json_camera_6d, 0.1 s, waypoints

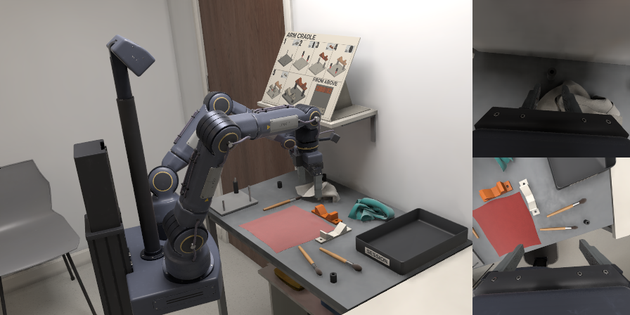R 226 88 1600, 10 93 35, 28 31 -91, 110. L 324 68 2128, 55 64 54, 52 25 -82, 42. Base. Camera 913, -11 -93 -35
{"right": {"position": [0.226, 0.088, 1.600], "rotation": [0.953, -0.194, 0.231, 0.283, 0.313, -0.907], "gripper": 0.110}, "left": {"position": [0.324, 0.068, 2.128], "rotation": [0.655, -0.731, 0.192, 0.518, 0.249, -0.819], "gripper": 0.042}, "base": [0.000, 0.000, 0.000]}

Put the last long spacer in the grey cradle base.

{"right": {"position": [0.226, 0.088, 1.601], "rotation": [0.953, -0.195, 0.230, 0.283, 0.313, -0.907], "gripper": 0.110}, "left": {"position": [0.326, 0.067, 2.127], "rotation": [0.655, -0.731, 0.192, 0.517, 0.249, -0.819], "gripper": 0.042}, "base": [0.000, 0.000, 0.000]}
